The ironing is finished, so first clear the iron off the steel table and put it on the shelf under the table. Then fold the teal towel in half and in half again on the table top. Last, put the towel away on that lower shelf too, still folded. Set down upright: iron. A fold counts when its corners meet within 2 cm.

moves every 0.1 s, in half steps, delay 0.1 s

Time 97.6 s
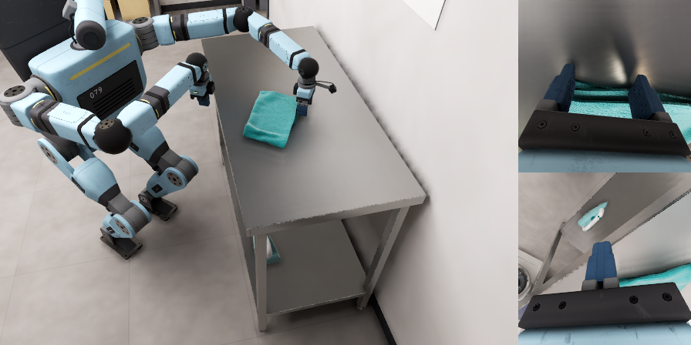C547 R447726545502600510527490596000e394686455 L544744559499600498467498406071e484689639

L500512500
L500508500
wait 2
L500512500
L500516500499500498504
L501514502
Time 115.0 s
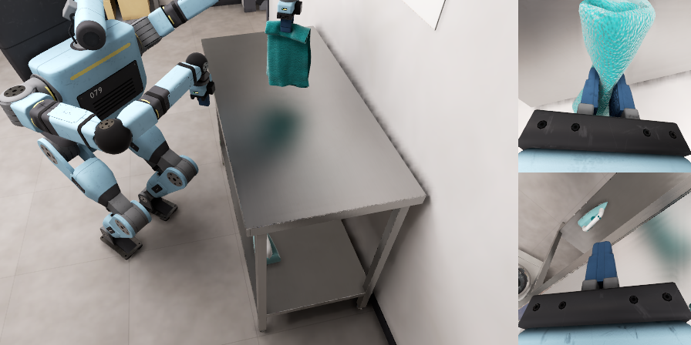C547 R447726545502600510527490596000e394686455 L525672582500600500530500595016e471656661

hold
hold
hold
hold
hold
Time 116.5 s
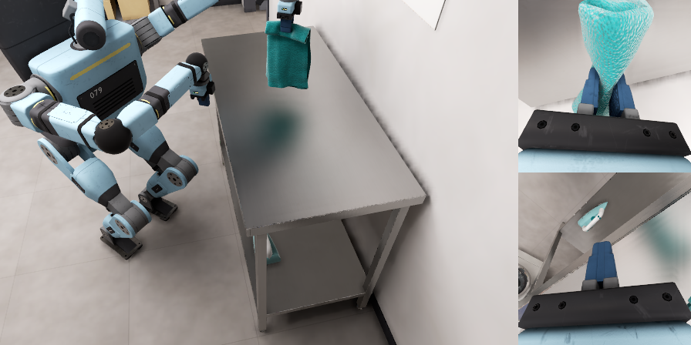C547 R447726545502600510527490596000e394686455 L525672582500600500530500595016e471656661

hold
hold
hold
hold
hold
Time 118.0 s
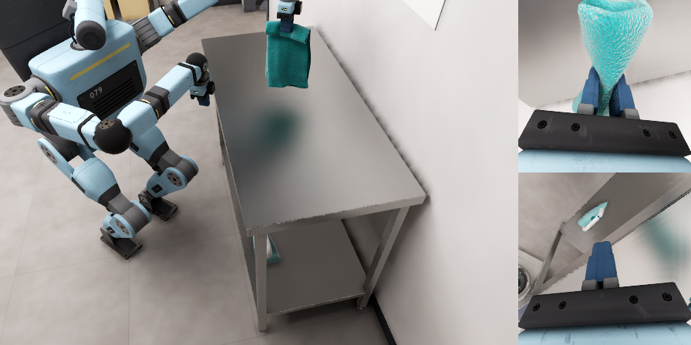C547 R447726545502600510527490596000e394686455 L525672582500600500530500595016e471656661

R499500487 L499500487502508499500
R497500475498498501500 L498500472503518496500
R494500469 L497500457505526496500
R495500471 L496500453504532494500e506486466
R496500469498498501500 L495502452504536494500e503486465
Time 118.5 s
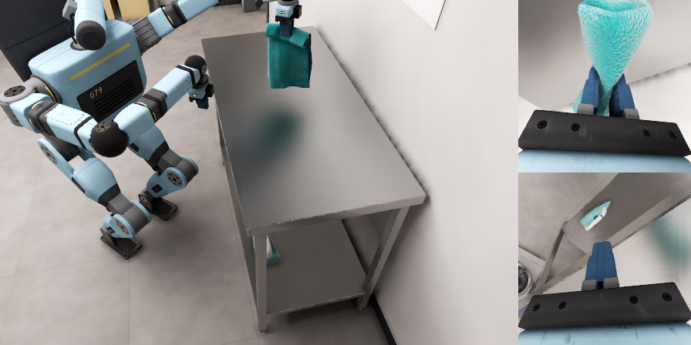C547 R446726540502600509526491596000e392686452 L524672576502600502544497590016e472655657

R496500462 L497502451504536494500
R496500458497498499500 L498502448504536494500
R496500458 L497502446504536494500
R494498459498498501500 L496500449504536494500
R493498457496498502500 L496500449504538494500
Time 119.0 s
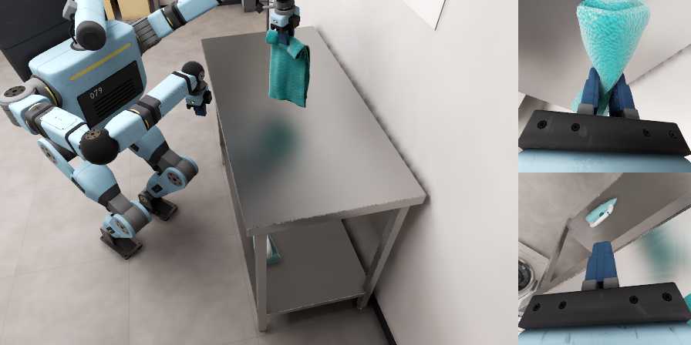C547 R445726529502600507525493597000e387686445 L523673561509600504571491570016e474653646

R495500456496498502500 L496502449504538494500e504490461
R496502453498496501500 L496502449504536494500
R494500454 L496500449504536494500
R494500454497498499500 L496502449506536493500
R497500455 L498502448503536492500
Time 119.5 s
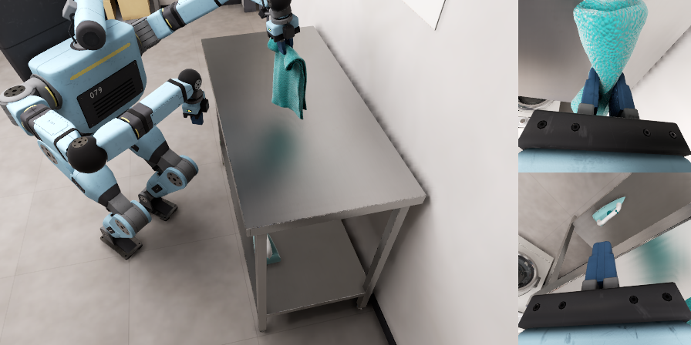C547 R443726516501600505522495597000e381686437 L522673547516599503589484542016e475652635

R499500456498498501500 L498502448503538492500
R500500453496496502500 L498502448503538492500e499496465
R500500453 L495502447501536493500e497496466
R501500455498498501500 L495502447500536491500e499500470
R504500456498496501500 L498502448498536490500e500500471
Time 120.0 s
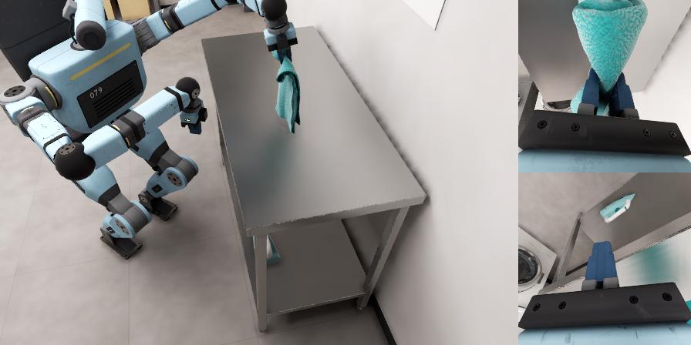C547 R443726505500600503520497598000e375686430 L522674534522597500597478513016e475651625

R507500455 L498502448498536490500e501504473
R507502455497498499510 L497504446497536488500e501508475
R509502454497496499507 L496504444495536489500e502508477
R511500457498496501514 L495504447495536489500e501508479
R513500458498496501500 L496504449492534488500
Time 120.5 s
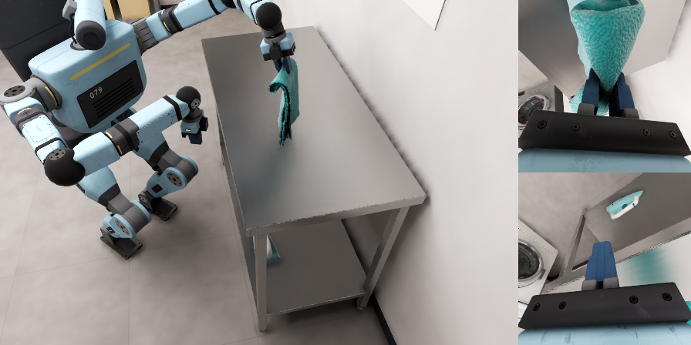C547 R445727491500600501516499599004e370687426 L521675517530594487592468479016e476653617

R515502457500496500521 L498504448491534486500
R515502457500496500500 L498504448491534486500
R517502457498496501512 L495504447490534489500
R519502460 L495504447490534489500
R521502461499496498511 L496504449490534487500
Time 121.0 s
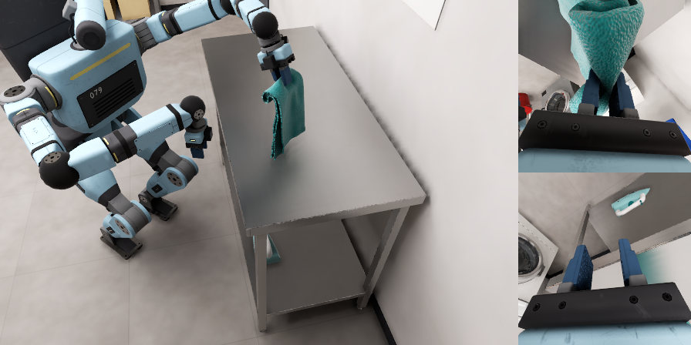C547 R450727479499600500512500599037e367688423 L520677502533589469577456455016e476657611

R524502462499496498500 L493506448490534487500e502514486
R522502463500496500509 L493504448490534487500e502514481
R522502467500496500500 L493504448490534487500e503518479
R521502470498498501508 L496504449490534487500
R520502473498498501500 L496504449490534487500
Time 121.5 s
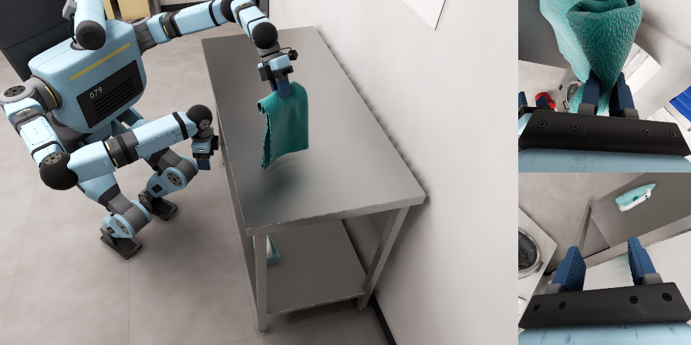C547 R455728469500600501509499600057e367688423 L518678489530582452557444440016e477661605

R519502475499496498507 L493504448490534487500
R518502478 L491504449490534487500
R517502479500498500504 L492504451490532487500
R514502482500498500500 L496504458490528489500
R514502487500498500504 L496502464493524490500
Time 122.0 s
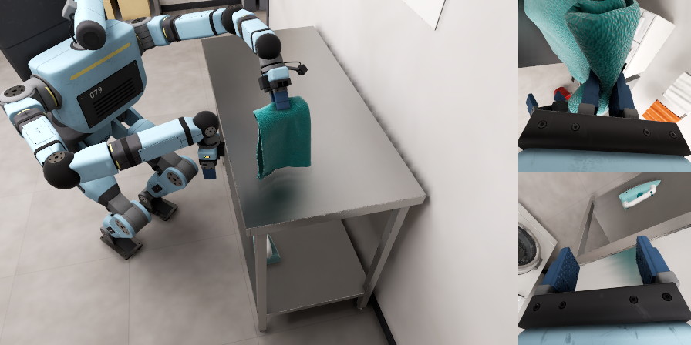C547 R461728462500600500506500600076e368689425 L516679474520574435528432432016e477669597

R512500488500498500500 L495502471494520492500
R510500489 L495500480495514494500e498506486
R506500493 L498500490496508497500e497498495
R501500497 L499498498499504498500
hold
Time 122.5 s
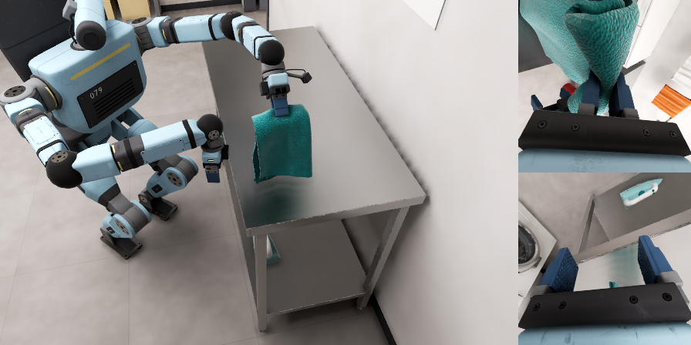C547 R464729459500600500505500600080e370689426 L515680468515570430516429432016e477672592

hold
L500500500499502498500
hold
hold
hold
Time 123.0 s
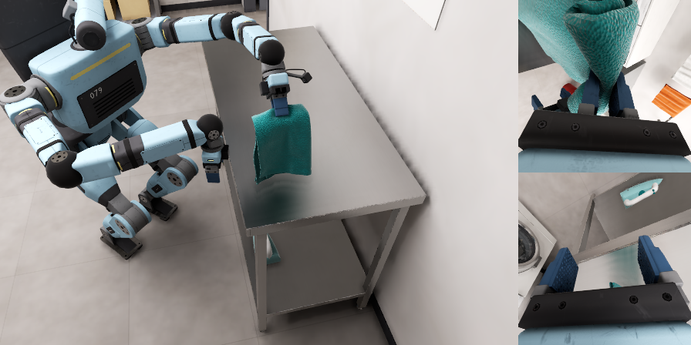C547 R464729459500600500505500600080e370689426 L515680468515570430515428432016e477672592

hold
hold
hold
hold
hold
